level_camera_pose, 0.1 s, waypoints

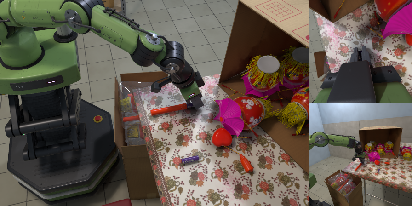R 136 683 586, 41 91 11, 24 0 -97, 13. Camera 704, 0 76 65, 100 0 0
R534671396541591511524500403013

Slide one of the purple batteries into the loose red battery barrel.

R533671396542590511524500403000
